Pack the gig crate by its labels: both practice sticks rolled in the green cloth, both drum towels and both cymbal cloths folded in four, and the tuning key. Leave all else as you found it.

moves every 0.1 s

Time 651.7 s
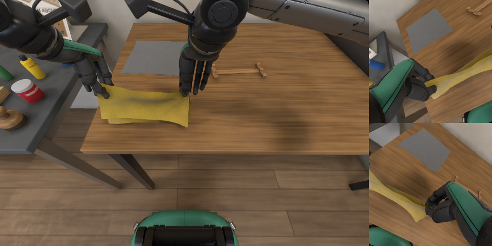C556 R500566316486596477498523597000t515542623i521555626m504555625r487550622l473552610e590528286 L450568316513596477496477403000t516462624i522448625m504449625r487453622l472451609e376520250 E500543

R503509503497499500500 L502507502497500500500
R502508503497499500500 L501506503496500500500m501505498
R501507504497500500500 L501506504496500500500e503495507
R500506505497500500500 L500505506497501500500
R500504507497500500500 L500504507497501500500i498513495
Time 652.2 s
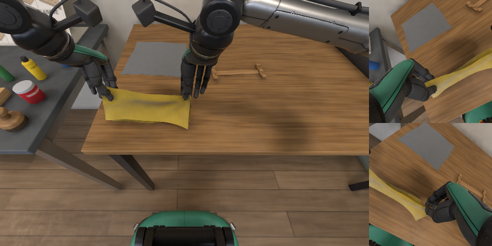C556 R500571318486595472497527596000t515542623i521555626m504555625r487550622l473552610e590530286 L451571319513595472496472404000t516462624i522448625m504449625r487453622l472451609e377520253 E500543

R500504509497499500500 L500504509497500500500
R500503510497499500500 L500503511497500500500
R500503510497500500500 L500503511497501500500m500506497
R501504510497500500500 L500504509497501500500
R501505509497499500500 L500505507497500500500
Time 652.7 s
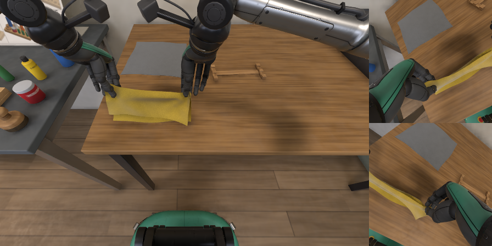C556 R500573323487593467496533594000t515542623i521555626m504555625r487550622l473552610e588531287 L451573323512593466494466406000t516462623i523449626m503449625r487453622l472451609e380519258 E500543

R501507507496499500500 L500506505497500500500
R500508507497500500500 L500508504497500500500
R500509507497500500500 L500510504497501500500
R500510506497500500500 L500511503497500500500
R500511505497500500500 L501511501497500500500
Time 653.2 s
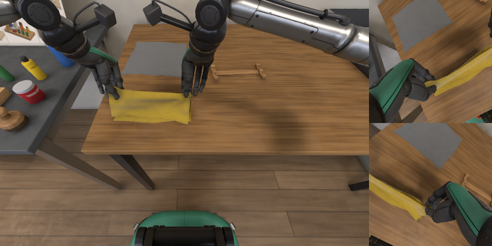C556 R501578326487591461496539592000t515542623i521555626m504555625r487550622l473552610e586534288 L451578325512591460494461408000t516462623i523449626m503449625r487453622l472451609e382520262 E500543

R500508503 L500507500
L500503500
hold
hold
hold
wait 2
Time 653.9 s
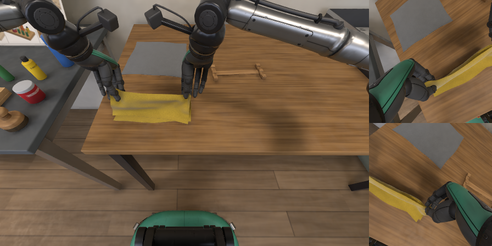C556 R501579327487591460496540592000t515542623i521555626m504555625r487550622l473552610e586535288 L451580325512591459494460409000t516462623i523449626m503449625r487453622l472451609e382520262 E500543

hold
R500500500499499500500 L500500500
R500504505497499500500 L500504504498501500500
R500509510495499500500 L500509508495501500500
R500512512495500499500 L500511511494501501500
R500512512495500499500 L500511511494501501500e511498515
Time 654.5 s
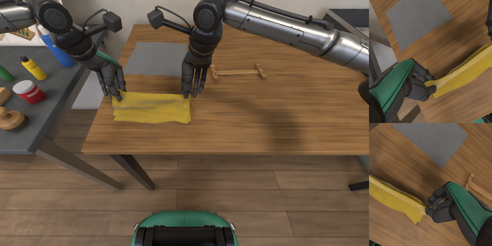C556 R501582330488588455495545589000t515542623i521555626m504555625r487550622l473552610e583536289 L451582328511588454493455411000t516462623i523449626m503449625r487453622l472451609e385521266 E500543

R500511511494499499500e490501505 L500510511495501501500
R500511510494499499500 L500510511495500501500
R500508510495499499500 L500509512495500501500
R500511509495499499500 L500511511494501501500
R500510511494500500500 L500509511494501501500
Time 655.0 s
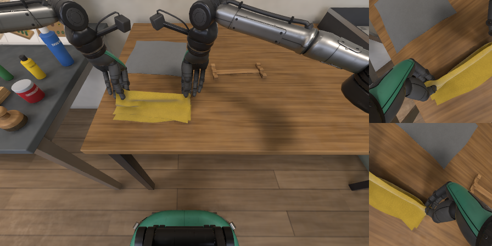C556 R501586334490584446494554584000t515542623i521555626m504554625r487550622l473552610e578537291 L451587333509583446493446416000t516462623i523449626m503449625r487453622l472451609e391520273 E500543

R500510511494500499500 L501509511494501501500
R500510510495499499500 L501508511495500501500
R500509509496499499500 L501507510495500501500
R501505506497500500500 L500504506
hold
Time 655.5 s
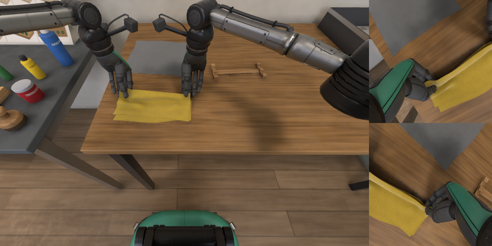C556 R501591339491579439494561579000t515542623i521555626m504554625r487550622l473552610e571539293 L451590338508578438493439421000t516462623i523449626m503449625r487453622l472451609e397522279 E500543

hold
hold
R500500499
L500500500
Rt502515494i499489496m500496499r500501500l499500500 Lt501482494i497511496m501504498r500499500l500499500
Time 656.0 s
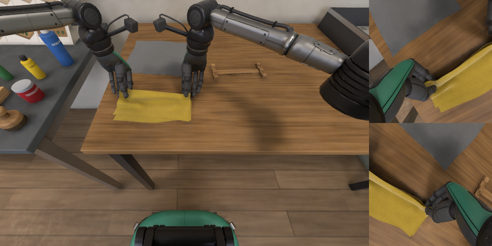C556 R501591339491579439494561579000t515542623i521555626m504554625r487550622l473552610e571539293 L451590338508578438494439421000t516462623i523449626m503449625r487453622l472451609e397522279 E500543

Rt501506498i500496498m500501500r500505500l499505500 Lt500492497i498503498m501498499r500494500l500495500
Rt500495500i500503499m500505500r500508500l500507500 Lt500502500i499493500m501492500r500488500l500488500
Rt500491501i500506500m500507500r500508499l500510500 Lt500506501i499488501m500490500l500490500
Rt499490501i500506500r500508500l500506500 Lt500508501i499491499m500492500r500492500
Rr500505500l500505500 Lt500505501i499496499m500496500l500495500
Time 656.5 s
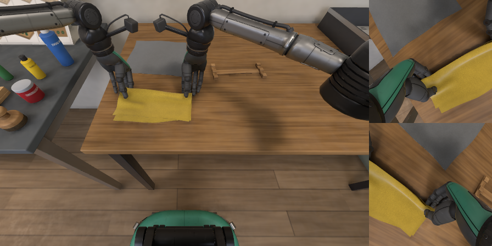C556 R501591339491579439494561579012t515534624i521561625m504561625r488559621l472562610e571539293 L451591338508578438494439421012t515466624i521438626m504439625r487440622l473439609e397522279 E500543

Rt500498500i500501500 Li500500499l500497500
hold
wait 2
R500499503 L500499503
R500498506 L500499507
R500497509 L500498510
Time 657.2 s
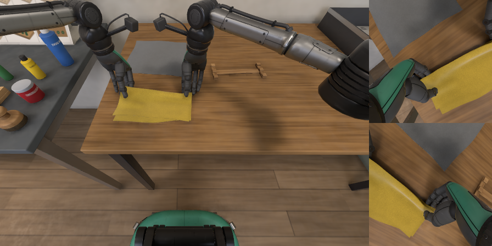C556 R501591340491579439494561579015t515532624i521562625m504562625r487562621l472564610e571539293 L451590339508578439494439421015t515468625i521438625m504438625r487439622l473436609e398522280 E500543

R500497509 L500497510
R499496509 L500496510
R500495509 L500495510
R500491510503500500500 L500492511502500500500
R500488510506500500500 L501489511505500500500
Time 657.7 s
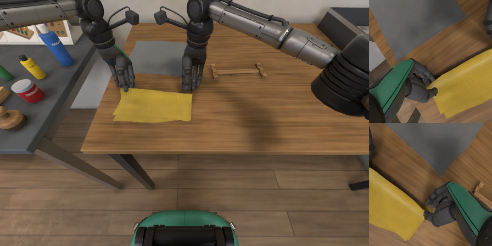C556 R501588345491579439494560580015t515532624i521562625m504562625r487562621l472564610e567537294 L451588344508579439493439421015t515468625i521438625m504438625r487439622l473436609e402522282 E500543

R500483510509501500500 L501483511509499500500
R500482509511501500500 L501481510512499500500
R500486506508501500500 L500486507
L500495503504500500500
hold
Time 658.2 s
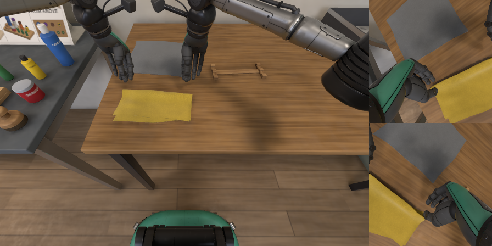C556 R501582349491586450495550587015t515532624i521562625m504562625r487562621l472564610e569534294 L451582349508586450494450414015t515468625i521438625m504438625r487439622l473436609e400520281 E500543

hold
hold
L500499499
hold
L499499499
hold
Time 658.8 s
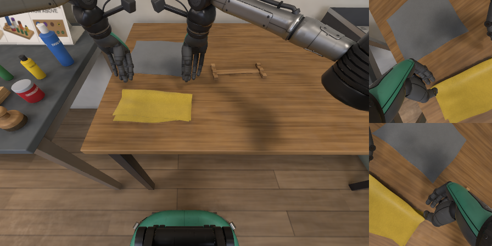C556 R501582349490586450495550587015t515532624i521562625m504562625r487562621l472564610e569534294 L451582349508586450494450413015t515468625i521438625m504438625r487439622l473436609e399520281 E500543

hold
hold
R499493499503495500500t500496500i500504500m500504500r500504500l500504500 L498493498502500500500t500503500i500497501m500497501r500496500l500496500e496494495
R498488499506490499500t500490500i500510500m500510500r500510500l500509500 L495486496505499499500t500508500i500492501m500493501r500492500l500492500e490491490
R498483498508487499500t500486500i500514500m500514500r500514500l500514500 L493481495507499499500i500493500
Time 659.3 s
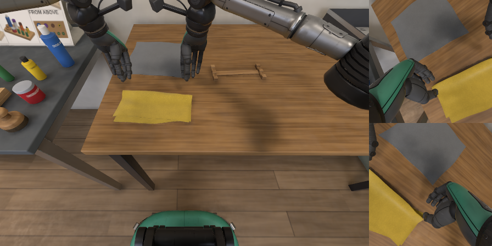C556 R501581350495589454488545588028t515525624i521569625m504569625r487569621l472571610e570534294 L450580349509588454494454411025t515473625i521433626m504433626r487433622l473431610e397519279 E500543

R497485496507486499500t500484500i500516500m500516500r500515500l501513499 L493482495507499499500t500504500m500496500
R497485497507486500500r500511500l501510499 L493482496506499499500
R497487498507486501500l500506500 L493482496506499499500
R497488497507486501500 L493482495506500499500
R497488495507486501500l500501500 L494480494506500499500
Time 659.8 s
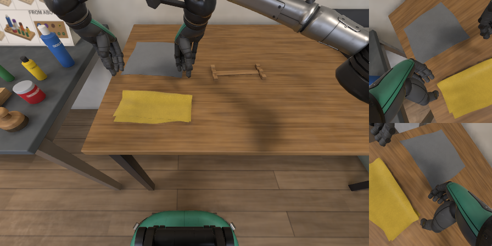C556 R499574349505594465466534588055t515512624i521582625m504582625r487583621l472584609e573531293 L446571347511593464495465407030t515476625i521431625m504431626r487431622l473429609e391517272 E500543

R497489495506486501500e508495499 L494481493506499499500
R497490496506486502500 L494483493506499499500e489496486
R496493496506485502500 L493484493505499499500
R496493496506485502500 L493482493505499500500
R496497495505485502500 L493484491505499500500
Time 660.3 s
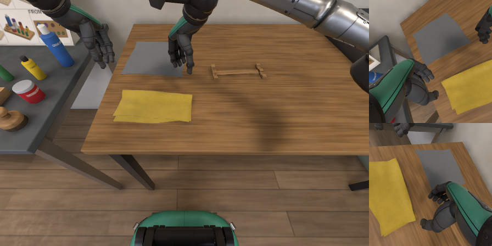C556 R498570347510597478444524579055t515512624i521582625m504582625r487583621l473584609e577530292 L443562344513596474496474404030t515476625i521431625m504431626r487431622l473429609e385515265 E500543

R495496494505485503500 L493483492506500499500
R495497493504485503500 L492483492506500499500
R494497492504485503500 L493483491505499499500
R493497491504485503500 L493483489505499499500
R493497490505485504500 L493484488505499499500
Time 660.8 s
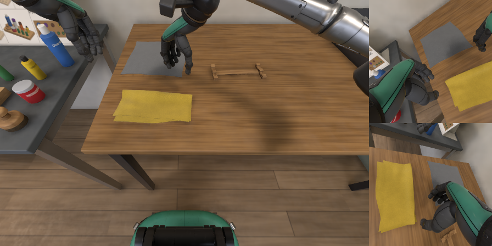C556 R495569344510599488424515563055t515512624i521582625m504582625r487583621l473584609e579532291 L439554339515598484497484401030t515476625i521431625m504431626r487431622l473429609e380516257 E500543

R493497489504484504500 L493484488505499500500
R492497489504484504500 L493484489505499500500
R491498489503484504500 L493484489505500499500
R490499488503484504500 L493483488505500499500
R490499487503484504500 L493483487505499499500
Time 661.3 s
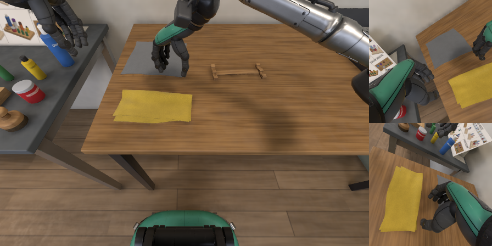C556 R490568338505600497409506540055t515512624i521582625m504582625r487583621l473584609e581535290 L436546334516598493498493400030t515476625i521431625m504431626r487431622l473429609e376517249 E500543

R489499486502484503500e500503501 L493483486505499499500
R489499487502484504500 L493483486504499499500e495503484
R489499488502484504500 L493485487504499500500
R493500492501490503500 L496489492
R497500496500496501500 L499497496501500500500
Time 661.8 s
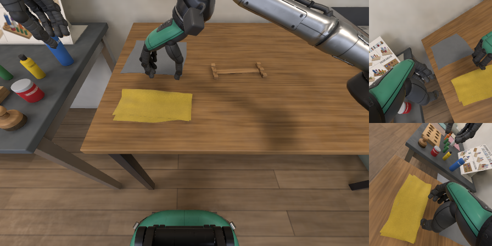C556 R485567333500600501402500519055t515512624i521582625m504582625r487583621l473584609e580537290 L433539328517599500500500400030t515476625i521431625m504431626r487431622l473429609e373519241 E500543

L500499499
L500500500
hold
hold
R491510497500497500500
R483520495500493500500
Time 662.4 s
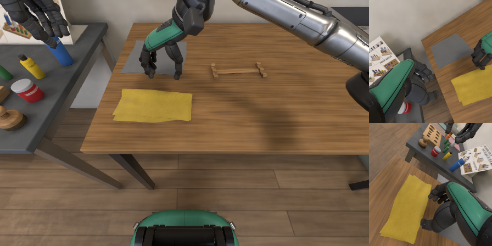C556 R484568333500600500401500517055t515512624i521582625m504582625r487583621l473584609e579537291 L433539328517599500500500400030t515476625i521431625m504431626r487431622l473429609e373519241 E500543

R479526494500492500500
R482524496500493501500
R486524496500495501500
R489524496
R491524496501499500500
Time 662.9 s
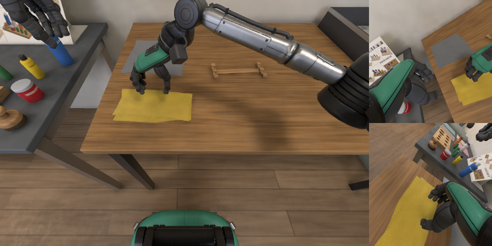C556 R476581330499600500400499507055t515512624i521582625m504582625r487583621l473584609e573544292 L433539328517599500500500400030t515476625i521431625m504431626r487431622l473429609e373519241 E500543

R493524497
R496522497e498507498
R497519498e499505499
R499514499
R499512500
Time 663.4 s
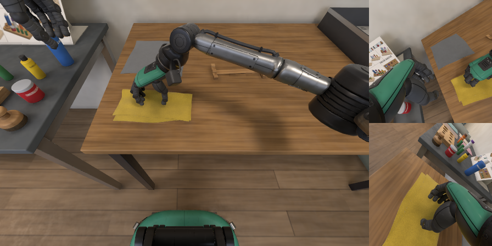C556 R473591329499600500400499506055t515512624i521582625m504582625r487583621l473584609e572548291 L433539328517599500500500400030t515476625i521431625m504431626r487431622l473429609e373519241 E500543

R500508501
R500507501
R500505500
R500504500
Rt500500501
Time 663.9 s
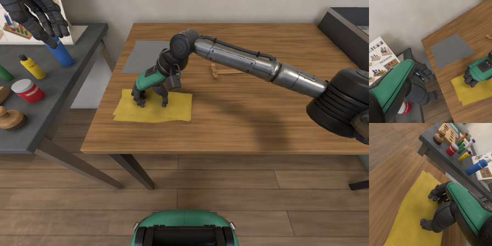C556 R473594330499600501400499506056t515511624i521582625m504582625r487583621l473584609e571549291 L433539328517599500500500400030t515476625i521431625m504431626r487431622l473429609e373519241 E500543

Rm500500501
hold
Rt499500500
Rm500501500
Rt500505500i500494500m500494500r500494500l500494500
Rt500511500i500489500m500489500r500489500l500489500
Rt500512500i500488500m500488500r500488500l500488500
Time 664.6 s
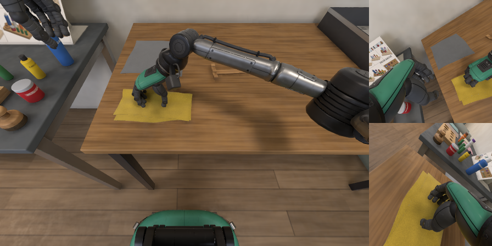C556 R473593330499600501400499506052t515511624i521579625m504579625r487579622l473580609e571549291 L433539328517599500500500400030t515476625i521431625m504431626r487431622l473429609e373519241 E500543

Rt500512500i500490500m500493500r500493500l500495500
Rt500511500i500495500m500495500r500495500l500495500
Rt500503500i500499500m500498500r500494500l500494500
Rt501508498i500496499m500496499r500492500l500492500
Rt501512497i500493498m500495499r500493500l500494500
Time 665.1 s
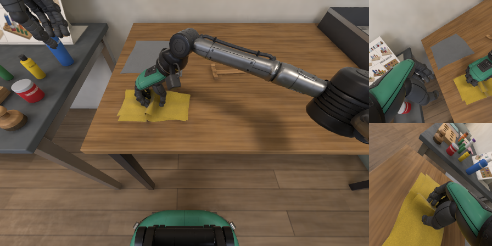C556 R473593330500600501400500506031t515521625i521567625m504567625r487564622l473566609e571549291 L433539328517599500500500400030t515476625i521431625m504431626r487431622l473429609e373519241 E500543

Rl500496500
hold
Rt501505500i499497500m500498500r500499500l500498500
Rr500499500
Ri500497500m500498500r500498500l500498500
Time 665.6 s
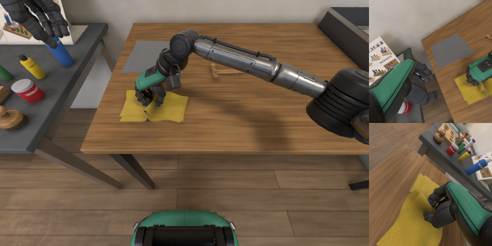C556 R473594330499600501400499506016t515531623i521561624m504563624r487560622l472562609e571549291 L433539328517599500500500400030t515476625i521431625m504431626r487431622l473429609e373519241 E500543

Rt500504499i500497500m500497500r500497500l500497500
Rt500505499i500497500m500497500r500497500
Rt500505499i500497500m500497500r500497500l500498500
Rt500505499i500496499l500498500
R501503499m500497500r500498500l500498500
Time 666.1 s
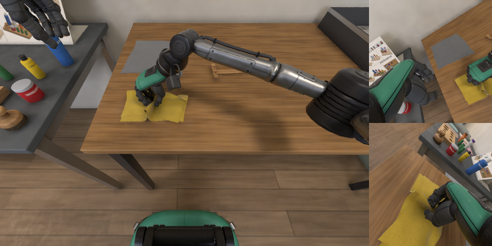C556 R473594330499600501400499506007t515536622i521557624m504559624r487556622l472558609e571549291 L433539328517599500500500400030t515476625i521431625m504431626r487431622l473429609e373519241 E500543

Rt500503500i500497500r500498500l500498500
hold
Rt500503500i500497500m500498500r500498500l500498500
Rt501504499i500496499m500497500r500497500l500497500
Rt501505499i500496499
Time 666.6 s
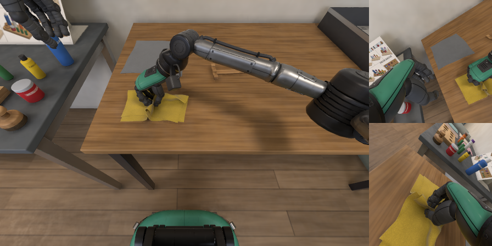C556 R473594330499600501400499506004t515537623i521555624m504556624r487554622l472555609e571549291 L433539328517599500500500400030t515476625i521431625m504431626r487431622l473429609e373519241 E500543

Ri500496499m500497500r500497500
Ri500496499l500499500
Rt500505499i500495499l500498500
Rm500498499r500498499
Rt500506498
Ri499495498m500497499l501499500
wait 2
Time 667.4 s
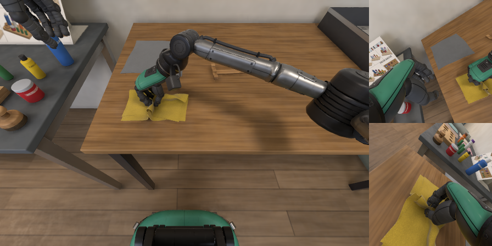C556 R473594330499600501400499506001t515537623i520553625m504553625r487549621l473551609e571549291 L433539328517599500500500400030t515476625i521431625m504431626r487431622l473429609e373519241 E500543

Rt501507498
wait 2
R501501500t501512496i500492497m501496498
R501499500t502517494i500490496m501495498
R501499499r500499500
R501499499i499489496
Rt502516494m500495498r500499500l500499500
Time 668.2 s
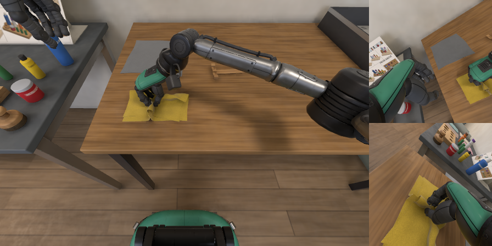C556 R473593329499600501400499506000t516539623i521553625m505552625r487549621l473551609e572549291 L433539328517599500500500400030t515476625i521431625m504431626r487431622l473429609e373519241 E500543

Ri499488496r500499500
Rm500494498r500499500l500499500
Rt502517493i499488495r500499500l500499500
Rt502518493i499488495
Rm500494497
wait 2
R500497500i499487495
R500494500
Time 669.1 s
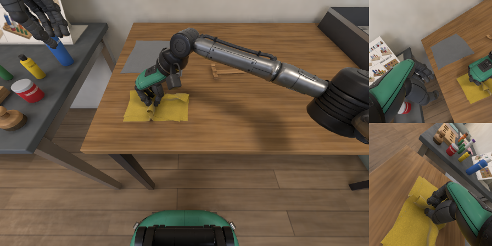C556 R473593330499600501400499506000t516539623i522552625m503551625r487547621l473549609e572549291 L433539328517599500500500400030t515476625i521431625m504431626r487431622l473429609e373519241 E500543

R500491500t502519493
R500489500500500499500
R500487500
R500485499m501494497
R500484499
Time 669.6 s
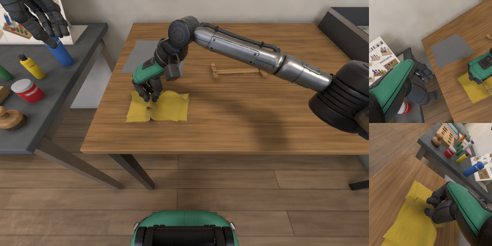C556 R473587329500600501400500506000t516539624i523552626m504551625r487547621l473549609e571546291 L433539328517599500500500400030t515476625i521431625m504431626r487431622l473429609e373519241 E500543

R500481500
R500477500
R500475500
R501474500e499486502
R501474500e499485502
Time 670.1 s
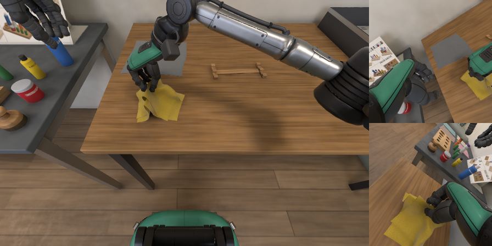C556 R473575330500600501400500506000t516539624i523552626m504551625r487547621l473549609e571542293 L433539328517599500500500400030t515476625i521431625m504431626r487431622l473429609e373519241 E500543

R501474501e498486502
R500476501499500500500e497489502
R501476501
R502476500500501500500
R504476500
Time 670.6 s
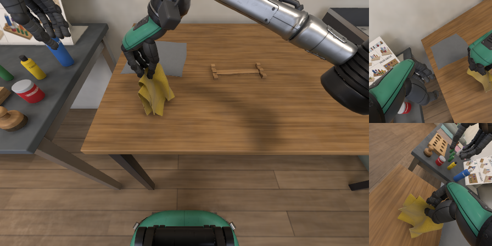C556 R474563330500600500400500507000t516539624i523552626m504551625r487547621l473549609e570536293 L433539328517599500500500400030t515476625i521431625m504431626r487431622l473429609e373519241 E500543

R505477501500502500500
R506477501
R505478501500502500500
R503485500
hold
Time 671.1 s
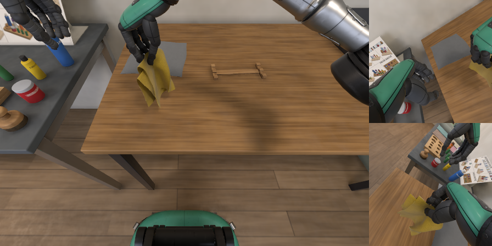C556 R476554331500600500400500510000t516539624i523552626m504551625r487547621l473549609e571532294 L433539328517599500500500400030t515476625i521431625m504431626r487431622l473429609e373519241 E500543

hold
hold
hold
hold
hold
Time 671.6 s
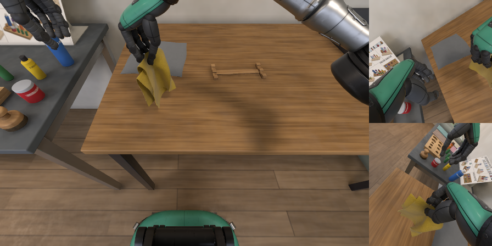C556 R476554330500600500400500510000t516539624i523552626m504551625r487547621l473549609e571531294 L433539328517599500500500400030t515476625i521431625m504431626r487431622l473429609e373519241 E500543

hold
hold
hold
hold
R514494503500505500500 L504499500
R528488505500511500500e525492493 L507499500
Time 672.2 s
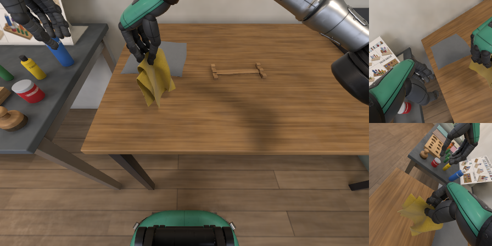C556 R478554331500600500401500511000t516539624i523552626m504551625r487547621l473549609e572531293 L433539329517599500500500400030t515476625i521431625m504431626r487431622l473429609e373519241 E500543

R537483507500515500500 L510500500501500500500
R536483506500515500500 L510500499
R534483507500514500500 L509500499501500500500
R534484506500514500500 L507500499501500500500
R534485506499514500500 L508500500
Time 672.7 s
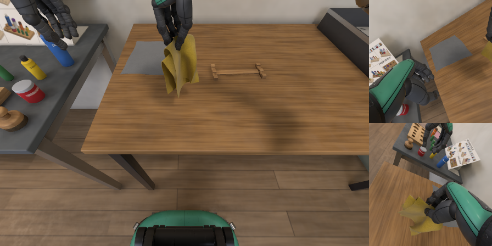C556 R495545334499600501407499536000t516539624i523552626m504551625r487547621l473549609e586528288 L438540329517599501500501400030t515476625i521431625m504431626r487431622l473429609e374518243 E500543

R535486506499515499500 L508499500501500500500
R535487506500515499500 L508499499
R534488505500515500500e522492486 L508499499501500500500
R533490504500514500500 L508499499
R533493504500514500500 L507499500501500500500
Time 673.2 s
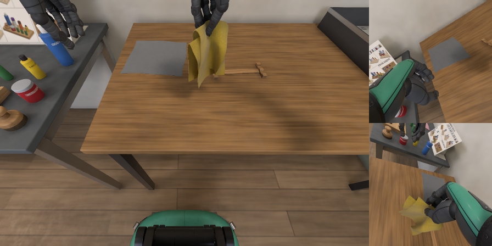C556 R513539337499600500419500559000t515539623i523552626m504551625r487547621l473549609e597524281 L442539328517599502500503400030t515476625i521431625m504431626r487431622l473429609e375516245 E500543

R533494505500515499500 L506500500
R533496504500515499500 L506501500501499500500
R532495504500515500500 L506500499
R532495504500515500500 L506500500501500500500
R532495505500515500500 L506500500
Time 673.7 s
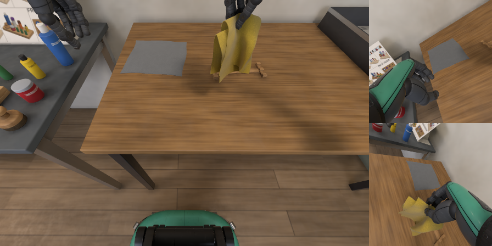C556 R529537339500600500437500578000t515539623i523552626m504551625r487547621l473549609e606524274 L445539328517598504500504400030t515476625i521431625m504431626r487431622l473429609e375516246 E500543

R531495505500515500500e512495486 L506500500
R531495504500515500500 L506499500501500500500
R531495503500515499500 L506499500
R531498503499515499500 L505501500
R531498504500516500500 L505500501501500500500
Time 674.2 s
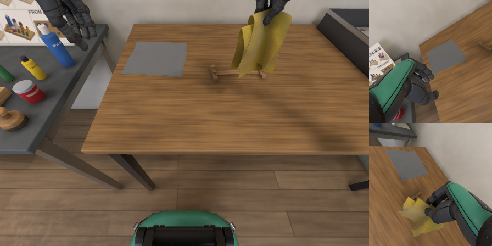C556 R545535341500600500459500591000t515539623i523552626m504551625r487547621l473549609e611523267 L448540329517598505500505400030t515476625i521431625m504431626r487431622l473429609e376515248 E500543

R532498504500516500500 L505500502
R532498503500515500500 L506499501
R532497503500515500500 L505499501
R531497504500516499500 L504500501501499500500
R530497504500516499500 L504500501
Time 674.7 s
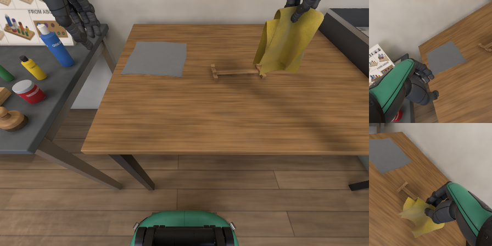C556 R561534343500600500485500599000t515539623i523552626m504551625r487547621l473549609e615523262 L450540330517598507501507400030t515476625i521431625m504431626r487431622l473429609e377514250 E500543

R530498503500516500500 L504500501501500500500
R530498503500516500500 L504499502
R530498503500516500500e504496493 L504499502501500500500
R529498503500515499500 L504500501
R527499502500514499500 L503501501
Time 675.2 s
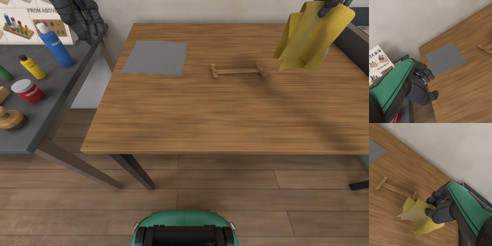C556 R576533344500600500513500599000t515539623i523552626m504551625r487547621l473549609e618522257 L452539330517598508501508400030t515476625i521431625m504431626r487431622l473429609e378513251 E500543

R517499500500510500500
R507500499
hold
hold
hold
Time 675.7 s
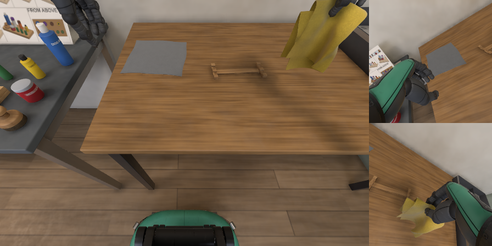C556 R580533344500600500522500598000t515539623i523552626m504551625r487547621l473549609e618522256 L453539330517598508501508400030t515476625i521431625m504431626r487431622l473429609e378513251 E500543

hold
hold
R500499500
L500500500
hold
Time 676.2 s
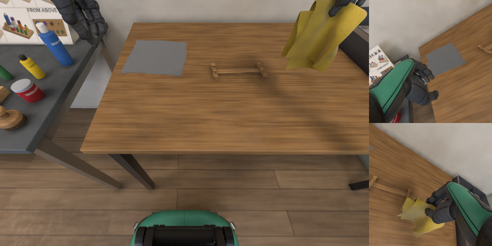C556 R580533344500600500522500598000t515539623i523552626m504551625r487547621l473549609e618522257 L453539330517598508501508400030t515476625i521431625m504431626r487431622l473429609e378513251 E500543

hold
hold
hold
B500498500
B500494501
